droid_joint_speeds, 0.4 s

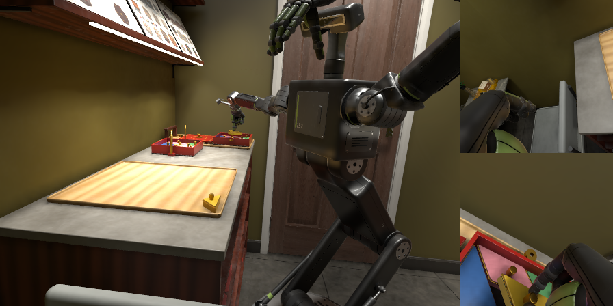R joints 113 113 -93 46 37 -79 63, -22 -890 950, 0 -1 -100, -64 -77 1, 2, tips 16 34 124, 16 57 125, 7 45 63, -10 43 56, -22 42 51. L joints 7 130 38 113 122 -78 43, 341 253 1276, 0 0 -100, -100 0 0, 96, tips 15 12 123, 21 -106 124, 4 -106 125, -13 -107 122, -28 -104 102. Torso joints 403. Base. Camera 705 789 1196, -38 -90 -22, -93 38 4

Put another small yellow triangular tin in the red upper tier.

[0.01, 0.09, -0.08, 0.15, -0.01, 0.07, 0.00, 1.00, 0.000, 0.000, 0.000, 0.000, 0.000, 0.000, 0.000, 0.000, 0.000, 0.000, 0.000, 0.000, 0.000, 0.000, 0.000, 0.00, 0.00, 0.00, 0.00, 0.00, 0.00, 0.00, 0.00, 0.000, 0.000, 0.000, 0.000, 0.000, 0.000, 0.000, 0.000, 0.000, 0.000, 0.000, 0.000, 0.000, 0.000, 0.000, 0.000, 0.000, 0.000, 0.000]
